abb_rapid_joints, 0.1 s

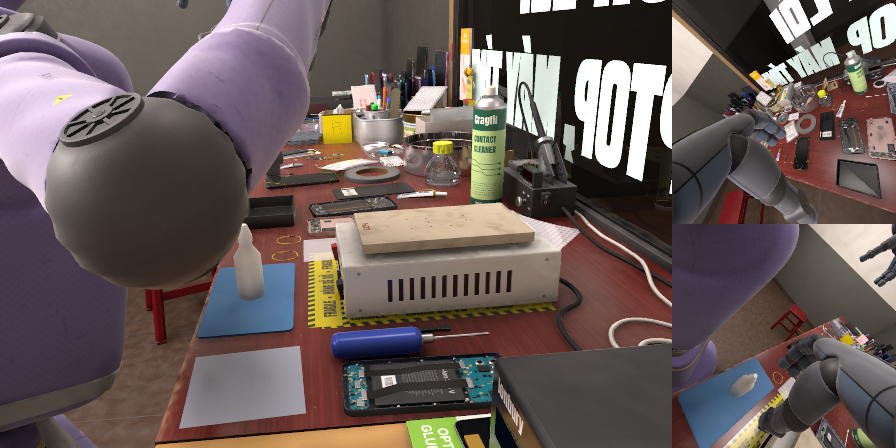R joints -45 72 84 140 121 -80 -30, 316 -337 183, 0 0 -100, 40 92 0, 57, tips 17 4 106, 26 76 107, 7 76 107. L joints 141 8 -82 88 89 -98 81, 500 -27 374, 0 0 -100, -100 0 0, 83, tips 17 11 104, 26 -92 107, 7 -92 107. Torso joints 187. Camera -69 -799 315, 69 64 -34, 66 -75 -6
T_ROB_R: MoveAbsJ [-45.1,71.8,83.6,140.0,120.8,-79.5,-29.6], vmax, fine, tool0;
T_ROB_R: g_MoveTo 56.9;
T_ROB_R: Set_thumb [16.6,4.0,106.1];
T_ROB_R: Set_index [26.3,76.5,106.6];
T_ROB_R: Set_middle [7.2,76.5,106.6];
T_ROB_L: MoveAbsJ [140.6,7.7,-82.0,88.5,89.2,-98.0,80.7], vmax, fine, tool0;
T_ROB_L: g_MoveTo 82.6;
T_ROB_L: Set_thumb [16.8,10.8,104.2];
T_ROB_L: Set_index [26.3,-91.8,106.5];
T_ROB_L: Set_middle [7.2,-91.8,106.5];
Set_torso [187.2];

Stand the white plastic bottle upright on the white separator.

T_ROB_R: MoveAbsJ [-45.8,74.6,79.4,141.0,121.7,-77.3,-35.9], vmax, fine, tool0;
T_ROB_R: g_MoveTo 57.3;
T_ROB_R: Set_thumb [16.8,3.7,106.1];
T_ROB_R: Set_index [26.3,76.2,106.6];
T_ROB_R: Set_middle [7.2,76.2,106.6];
